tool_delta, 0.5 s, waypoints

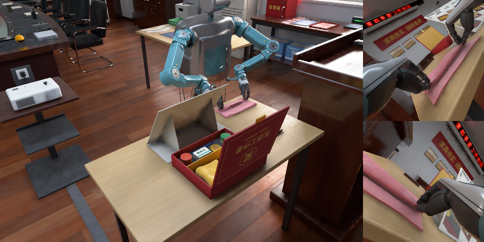R 199 822 1446, 28 82 -50, 41 -57 -71, 0, tips 15 39 124, 21 51 126, 4 52 126. L 367 824 1562, 7 82 -57, -9 57 82, 0, tips 15 -40 125, 22 -53 126, 2 -49 126. Base. Camera 854, -3 53 85, 100 5 0

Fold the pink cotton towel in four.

R500501500500500500538t501482500i500522500m500522499 L499499500500500500539t500520500i499479499m502475499 B500499500
